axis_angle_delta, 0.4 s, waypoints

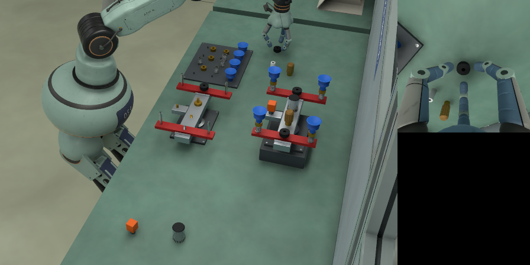R 525 397 38, 0 0 -100, 94 33 0, 46, tips 0 -31 146, 27 15 146, -27 16 146. Base. Camera 780 -1466 1230, -22 71 -66, 96 29 -1

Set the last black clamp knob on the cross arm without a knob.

position: 0.0 -0.1 -1.6; gripper: 4.5; thumb: 0.0 0.0 0.0; index: 0.0 0.0 0.0; middle: 0.0 0.0 0.0
base: 0.0 0.0 0.0
